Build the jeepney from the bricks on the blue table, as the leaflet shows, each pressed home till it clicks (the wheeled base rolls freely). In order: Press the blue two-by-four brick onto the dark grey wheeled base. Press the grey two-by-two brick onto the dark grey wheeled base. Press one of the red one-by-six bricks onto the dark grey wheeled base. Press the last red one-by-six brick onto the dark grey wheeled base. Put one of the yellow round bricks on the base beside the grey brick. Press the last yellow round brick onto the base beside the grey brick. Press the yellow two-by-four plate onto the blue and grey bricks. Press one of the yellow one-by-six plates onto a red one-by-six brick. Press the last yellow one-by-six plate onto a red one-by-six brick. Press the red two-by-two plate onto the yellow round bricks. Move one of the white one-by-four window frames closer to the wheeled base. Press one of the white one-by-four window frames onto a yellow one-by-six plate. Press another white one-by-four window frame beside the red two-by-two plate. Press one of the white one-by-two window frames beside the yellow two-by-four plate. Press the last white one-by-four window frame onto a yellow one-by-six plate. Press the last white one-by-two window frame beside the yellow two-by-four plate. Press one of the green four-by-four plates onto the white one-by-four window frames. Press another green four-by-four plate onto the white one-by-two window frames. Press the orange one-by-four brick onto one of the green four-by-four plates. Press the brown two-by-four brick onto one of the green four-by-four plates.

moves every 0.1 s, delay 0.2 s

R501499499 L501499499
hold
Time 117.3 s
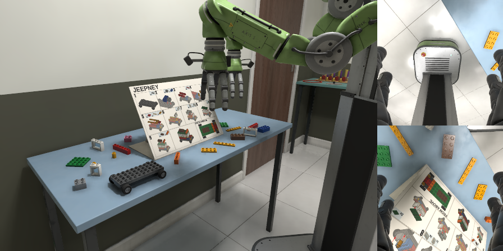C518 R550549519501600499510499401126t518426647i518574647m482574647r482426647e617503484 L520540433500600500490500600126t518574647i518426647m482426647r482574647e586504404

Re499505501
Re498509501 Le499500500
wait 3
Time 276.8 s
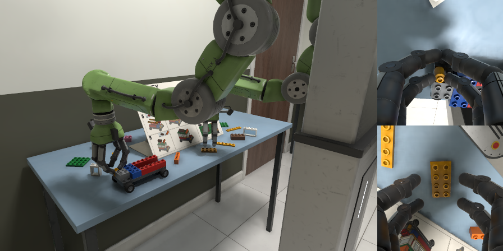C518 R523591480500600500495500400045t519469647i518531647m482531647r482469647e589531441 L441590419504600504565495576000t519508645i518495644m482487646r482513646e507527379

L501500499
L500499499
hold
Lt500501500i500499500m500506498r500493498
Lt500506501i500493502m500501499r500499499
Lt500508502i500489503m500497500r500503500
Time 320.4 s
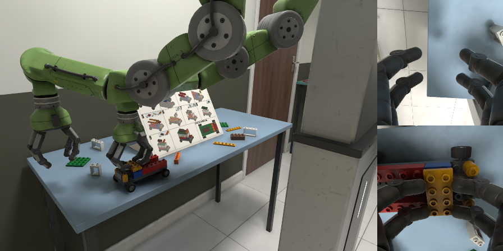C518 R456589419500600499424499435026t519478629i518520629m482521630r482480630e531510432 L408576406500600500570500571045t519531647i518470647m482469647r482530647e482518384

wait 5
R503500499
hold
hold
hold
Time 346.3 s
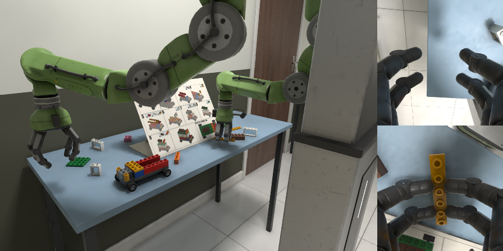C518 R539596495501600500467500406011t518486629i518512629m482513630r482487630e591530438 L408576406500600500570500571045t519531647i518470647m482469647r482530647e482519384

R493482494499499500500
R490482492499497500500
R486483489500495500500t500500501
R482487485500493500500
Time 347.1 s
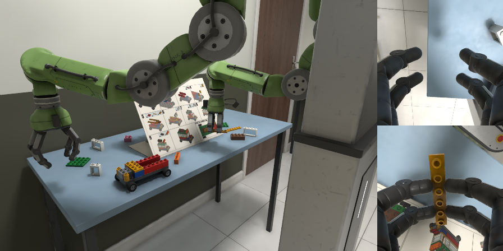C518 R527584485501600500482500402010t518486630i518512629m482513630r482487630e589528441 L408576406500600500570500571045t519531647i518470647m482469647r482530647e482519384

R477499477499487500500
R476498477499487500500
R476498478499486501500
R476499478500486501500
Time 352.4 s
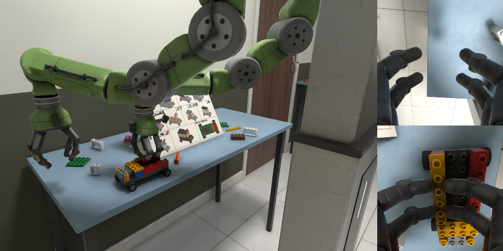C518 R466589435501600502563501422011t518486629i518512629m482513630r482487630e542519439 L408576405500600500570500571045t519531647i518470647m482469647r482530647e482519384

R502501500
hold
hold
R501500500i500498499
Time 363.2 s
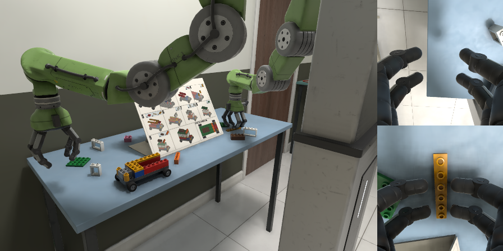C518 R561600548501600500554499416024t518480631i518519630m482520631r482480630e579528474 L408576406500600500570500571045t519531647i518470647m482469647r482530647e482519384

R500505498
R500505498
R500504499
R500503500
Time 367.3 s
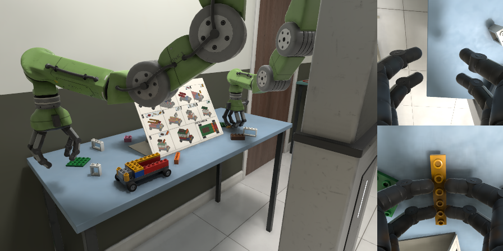C518 R561599547500600499553499415010t518486630i518513630m482513630r482487630e580527473 L408576406500600500570500571045t519531647i518470647m482469647r482530647e482519384

R502483497
R502480496
R501479494
R499479491
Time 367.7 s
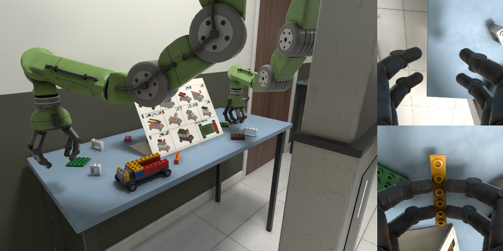C518 R561592546500600500553500415010t518486630i518513630m482512630r482488630e580527471 L408576406500600500570500571045t519531647i518470647m482469647r482530647e482519384

R498480486
R495485478500499500500
R492491471500498500500m500497499
R491496467t500503499i500496499m500496499r500505498
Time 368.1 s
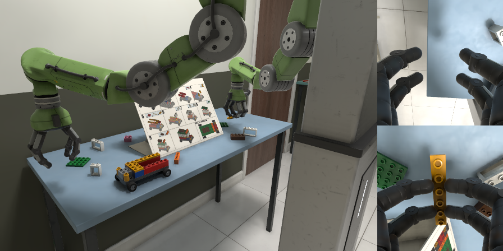C518 R560584542500600500553500415010t518486630i518513630m482512630r482488630e581527466 L408576406500600500570500571045t519531647i518470647m482469647r482530647e482519384

R491498466499499500500
R490499467499498500500
R488500467r500504498
R486500468499499500500
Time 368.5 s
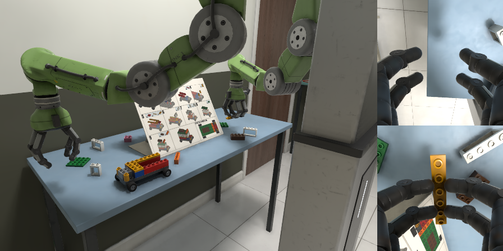C518 R556582528501600501555500417010t518487630i518513630m482512630r482489630e583528454 L408576406500600500570500571045t519531647i518470647m482469647r482530647e482519384

R485500467499499500500
R483499468499498500500
R482499468
R480499468499499501500
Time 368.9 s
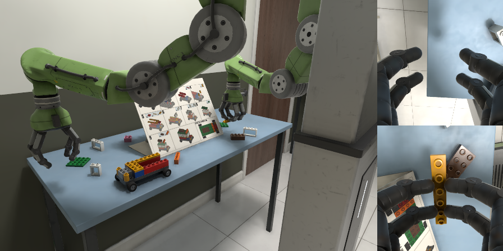C518 R549582513501600500557499418010t518487630i518513630m482512630r482489630e586528446 L408576406500600500570500571045t519531647i518470647m482469647r482530647e482519384

R478500469499499501500
R477501469
R475500470500499501500
R475500470500498501500
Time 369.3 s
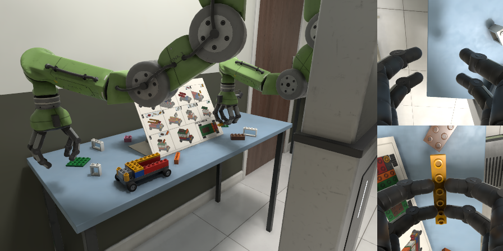C518 R540582501501600500558499419010t518487630i518513630m482512630r482489630e588528441 L408576406500600500570500571045t519531647i518470647m482469647r482530647e482519384

R474500471
R474500471499499500500
R473499471
R474500471499499501500t500502499i500495497
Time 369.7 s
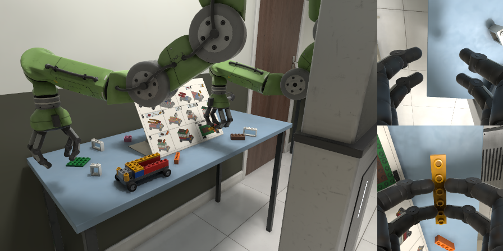C518 R529582489501600501560500420010t518487630i518513630m482512630r482489630e589527441 L408576406500600500570500571045t519531647i518470647m482469647r482530647e482519384

R475500470499498501500
R475500470
R474499470
R474499470499499501500
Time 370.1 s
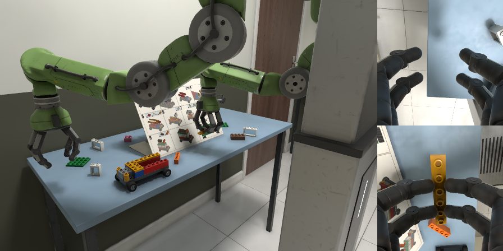C518 R518582476501600500562499421010t518487630i518512630m482512630r482489630e586527443 L408576406500600500570500571045t519531647i518470647m482469647r482530647e482519384

R475499470
R475500471499499500500
R475500471500499500500
R475499471500498501500
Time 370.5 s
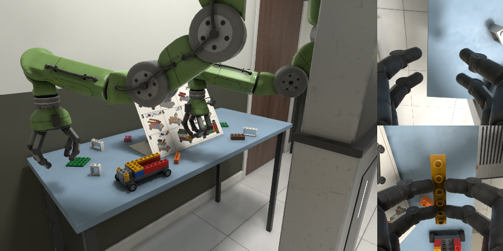C518 R506582464501600500562499422010t518487630i518512630m482512630r482489630e579526444 L408576406500600500570500571045t519531647i518470647m482469647r482530647e482519384

R476499471
R475500472499499501500
R475500472
R477500474499499500500
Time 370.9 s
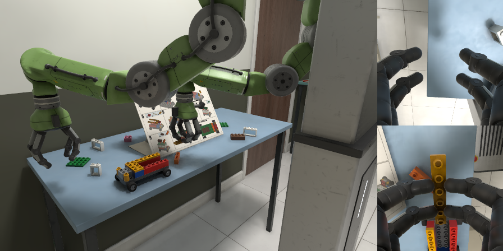C518 R495582451501600501564500423010t518487630i518512630m482512630r482489630e570525443 L408576405500600500570500571045t519531647i518470647m482469647r482530647e482519384

R479501475
R483502477
R486503480500499501500
R488503483
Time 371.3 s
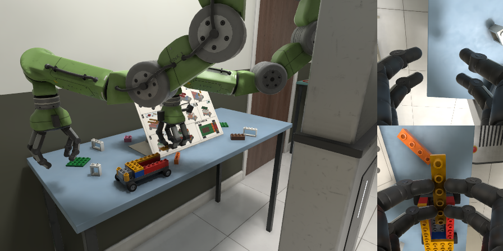C518 R485583440502600500565499424010t518487630i518512630m482512630r482489630e561523441 L408576405500600500570500571045t519531647i518470647m482469647r482530647e482519384

R490504485
R491504486
R492504488
R492503488
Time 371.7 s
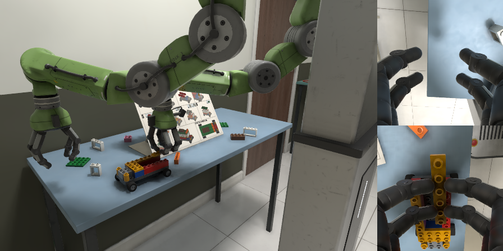C518 R479585433501600500565499424010t518487630i518512630m482512630r482489630e556522439 L408576405500600500570500571045t519531647i518470647m482469647r482530647e482519384

R493503488
R495502490
R496501493
R498502495
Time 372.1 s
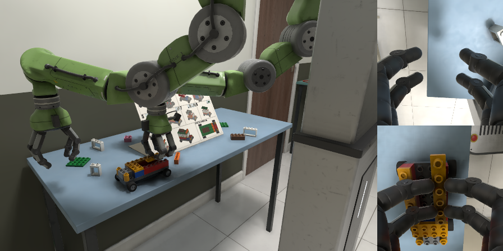C518 R476586428501600500565499424010t518487630i518512630m482512630r482489630e552521437 L408576405500600500570500571045t519531647i518470647m482469647r482530647e482519384

R499501497
R500499498
hold
R501499500
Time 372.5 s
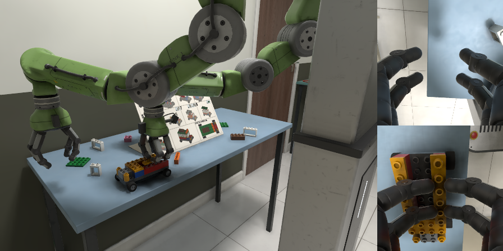C518 R474587426501600500565499424010t518487630i518512630m482512630r482489630e551520437 L408576405500600500570500571045t519531647i518470647m482469647r482530647e482519384

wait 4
R502499501
hold
hold
hold
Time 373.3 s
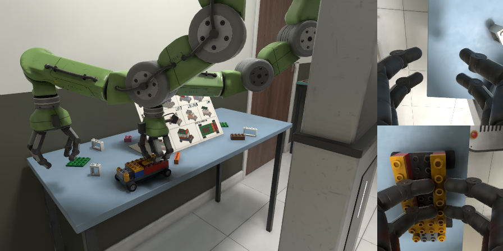C518 R475587427501600500565499424010t518487630i518512630m482512630r482489630e551520437 L408576405500600500570500571045t519531647i518470647m482469647r482530647e482519384

R501500499
hold
R501501499
R501502499500501500500
R501503499
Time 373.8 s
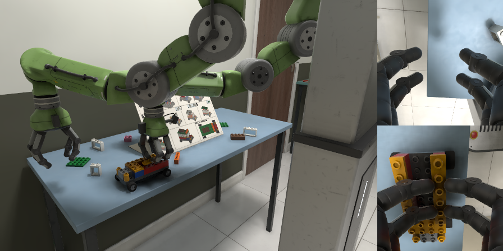C518 R474587426501600500565499424010t518487630i518512630m482512630r482489630e551520437 L408576405500600500570500571045t519531647i518470647m482469647r482530647e482519384

R500502499
R500501499
hold
R501500500
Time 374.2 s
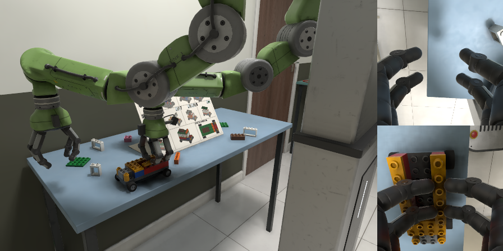C518 R474588426501600500565499424010t518487630i518512630m482512630r482489630e550520437 L408576405500600500570500571045t519531647i518470647m482469647r482530647e482519384

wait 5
R501500500
hold
R501501499
hold
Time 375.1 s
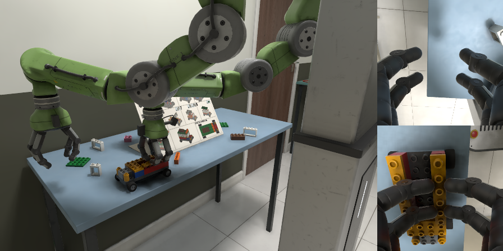C518 R474589426501600500565499424010t518487630i518512630m482512630r482489630e550520437 L408576405500600500570500571045t519531647i518470647m482469647r482530647e482519384

R502501500
hold
R501501500i500494496r500503499
R501501500
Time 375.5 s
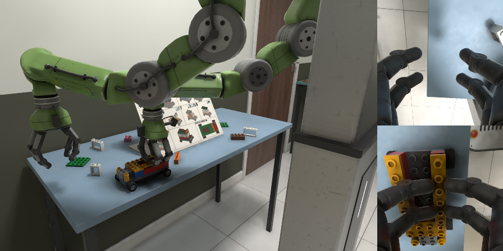C518 R474589426501600500565499424010t518487630i518512630m482512630r482489630e550521437 L408576405500600500570500571045t519531647i518470647m482469647r482530647e482519384

hold
hold
hold
R502502500
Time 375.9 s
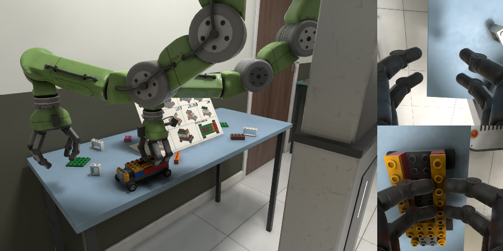C518 R474589426501600500565499424010t518486630i518512630m482511630r482488630e550521437 L408576405500600500570500571045t519531647i518470647m482469647r482530647e482519384

hold
R502503501i500495497
R503504501
R503505501500500499500
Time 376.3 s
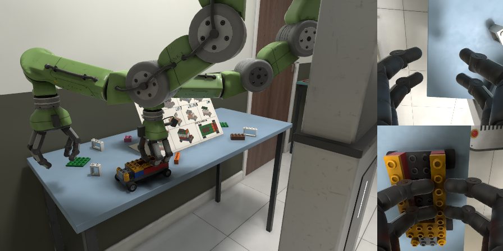C518 R474589426501600500565500424010t518486630i518512630m482511630r482488630e550521437 L408576405500600500570500571045t519531647i518470647m482469647r482530647e482519384

R503507501
R504508501
R505509501
R505510501
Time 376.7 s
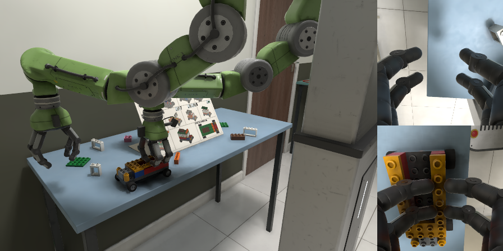C518 R474590426501600500565499424010t518486630i518512629m482511629r482488630e550521437 L408576405500600500570500571045t519531647i518470647m482469647r482530647e482519384

R505512501
R505511500
R506512501i500496499m500496499r500505498
hold
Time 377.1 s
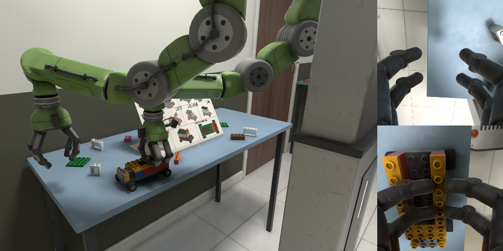C518 R474591426500600500565500424010t518486629i518513629m482512629r482488629e550521437 L408576405500600500570500571045t519531647i518470647m482469647r482530647e482519384

R506512501
hold
hold
hold
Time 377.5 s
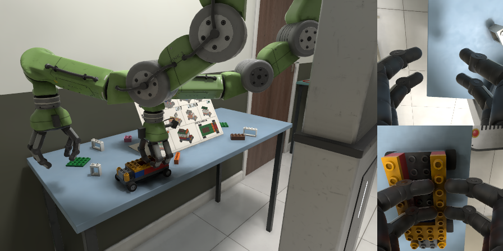C518 R474591426500600500565500424010t518487629i518513629m482512628r482489628e550521437 L408576405500600500570500571045t519531647i518470647m482469647r482530647e482519384

hold
R506511501
R506509501
R505507501
R504505500
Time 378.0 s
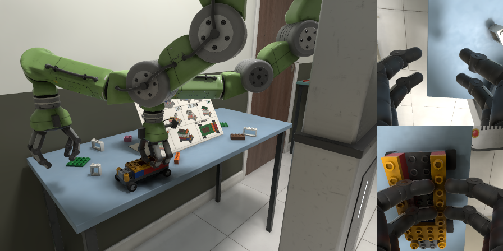C518 R474591426500600500565500424010t518486629i518513629m482512628r482489628e550521437 L408576405500600500570500571045t519531647i518470647m482469647r482530647e482519384

R503503500
R502502500
R501500500
hold
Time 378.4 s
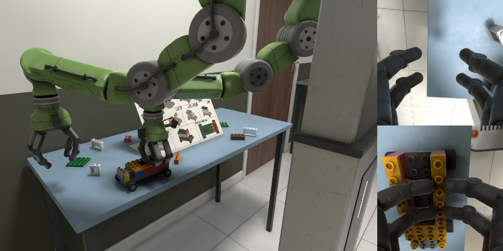C518 R474591426501600500565499424010t518487629i518513629m482512629r482489629e550521437 L408576405500600500570500571045t519531647i518470647m482469647r482530647e482519384

R501499500m500496499r500503499
Rt500501500i500499500m500499500r500501500
Rt500499500i500501500m500501500r500499500
Rt500498500i500502500m500502500
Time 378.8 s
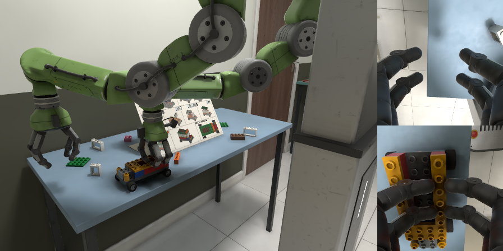C518 R474590426501600500565499424010t518487630i518513630m482512630r482489630e550521437 L408576405500600500570500571045t519531647i518470647m482469647r482530647e482519384

Rt500497500i500503500m500503500r500497500
Rt500497500i500503500m500504500r500496500
Rt500497500i500504500m500505500r500494500
Rm500506500r500494500
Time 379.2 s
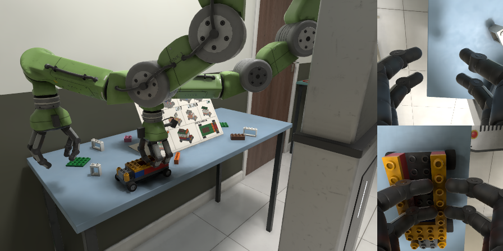C518 R474590426502600500565499424014t518484630i518515630m482513629r482488629e550520437 L408576405500600500570500571045t519531647i518470647m482469647r482530647e482519384

Rm500503500r500495500
Rm500501500
Rt500500499
hold
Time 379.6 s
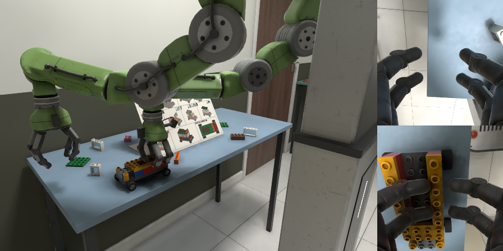C518 R474590426502600500565499424020t518482630i518518630m482518629r482483629e550520437 L408576405500600500570500571045t519531647i518470647m482469647r482530647e482519384

hold
hold
Rr500499500
hold
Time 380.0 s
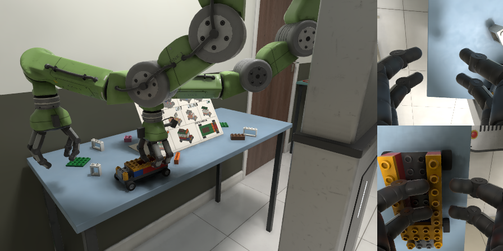C518 R474590426502600500565499424021t518481629i518518630m482518629r482482629e550520437 L408576405500600500570500571045t519531647i518470647m482469647r482530647e482519384

Rr500500501
hold
Rt500501500
hold
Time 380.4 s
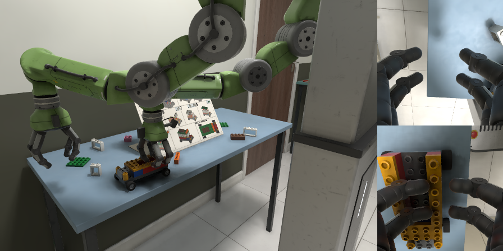C518 R474590426502600500565499424021t518481629i518518630m482518629r482483629e550520437 L408576405500600500570500571045t519531647i518470647m482469647r482530647e482519384

hold
R502497500r500501500
R502495500
R502490501
R502486503500500501500
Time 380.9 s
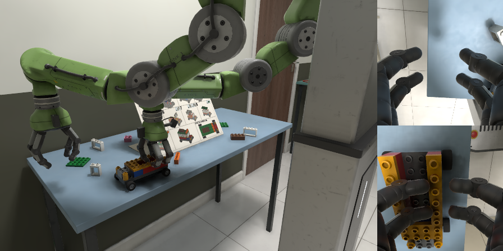C518 R474590426502600500565499424020t518482629i518518630m482518629r482483630e550520437 L408576405500600500570500571045t519531647i518470647m482469647r482530647e482519384

R503482504r500501499
R504480506500502500500t500498500i500501500m500501500r500498499
R505476512500506500500t500498501i500502500m500502501r500497500
R507476518500510500500t500497501i500503500m500503501r500495500
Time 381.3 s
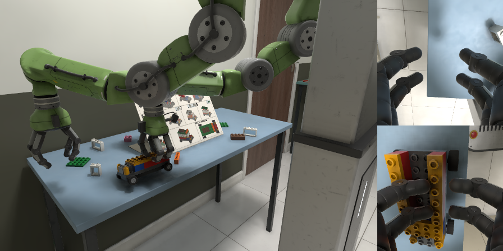C518 R475584427501600500564499424020t518482629i518518630m482518629r482483630e552519437 L408576405500600500570500571045t519531647i518470647m482469647r482530647e482519384

R508478523500513500500t500497501i500503500m500504501r500494500
R509482527500516500500
R509484528500517500500t500497500i500503500m500504500r500494500
R508484528500518500500
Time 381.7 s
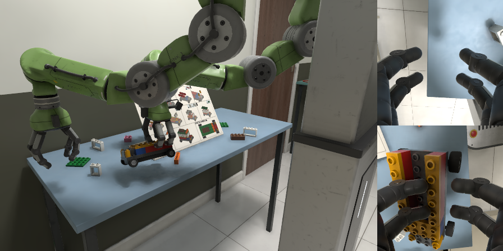C518 R477575435500600499551499414026t518478630i518521630m482521630r482478630e555518440 L408576405501600500570499571045t519531647i518470647m482469647r482530647e482519384

R508484528500518500500t500497500i500504500m500503500r500495500
R509485528500517499500r500497500
R509484528501517499500t500497500i500503500m500503500r500498500
R509485528501517500500i500502500r500501500
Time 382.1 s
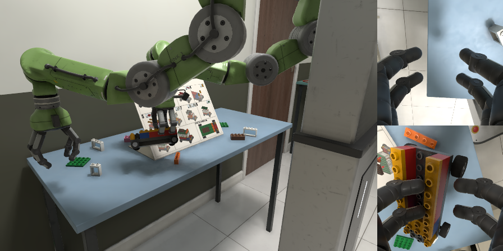C518 R480568447500600499527499404033t518475630i518524630m482524630r482472630e558516444 L408576406501600500570500571045t519531647i518470647m482469647r482530647e482519384

R509485530500517500500t500498500i500502500m500503500r500501500
R509485531500517500500t500498500i500502500r500500501
R510486531500517499500i500502500r500499500
R510485531501518499500m500502500
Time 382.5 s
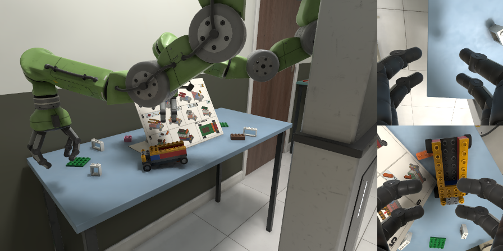C518 R484562459500600499503499400038t518473630i518527630m482527630r482472630e559513447 L408576405500600500570500571045t519531647i518470647m482469647r482530647e482519384

R510485531501518500500
R511486531500517500500
R511486531500517500500
R510486532500517500500
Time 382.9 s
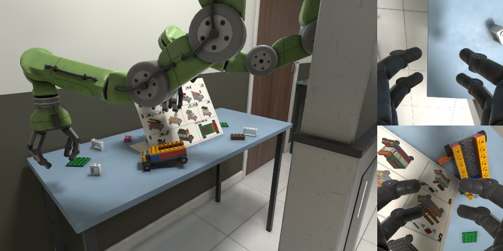C518 R488556473500600499477499403041t518472630i518528630m482529630r482471630e560509451 L408576405500600500570500571045t519531647i518470647m482469647r482530647e482519384

R510485532501517500500
R511486533501517499500
R511487533500517499500
R511487533500517500500e496493514
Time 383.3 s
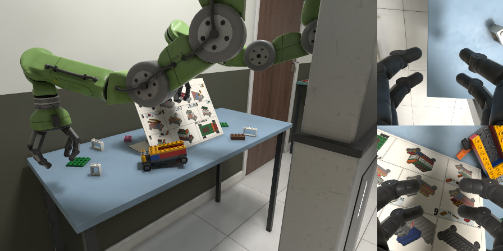C518 R492550486500600499453499412041t518472630i518528630m482529630r482471630e560505455 L408576406500600500570500571045t519531647i518470647m482469647r482530647e482519384

R511486533501517500500
R510486533501517500500
R510487530500516500500
R509489526500514500500
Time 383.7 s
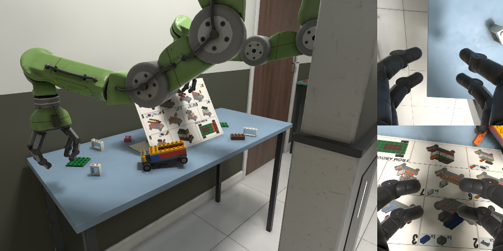C518 R496545500500600499433499426041t518472630i518528630m482529630r482471630e559501461 L408576406500600500570500571045t519531647i518470647m482469647r482530647e482519384

R507491519501510500500
R505494512501507500500
R503497506
hold
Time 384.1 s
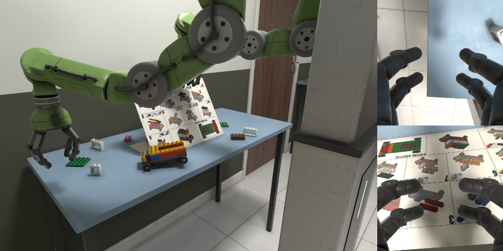C518 R499541510500600499420499440041t518472630i518528630m482529630r482471630e558498465 L408576406500600500570500571045t519531647i518470647m482469647r482530647e482519384

hold
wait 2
R501499500 L501498500
R501494500e499496501 L501494500e499494500
R501486500e499489501 L501486500e499486500
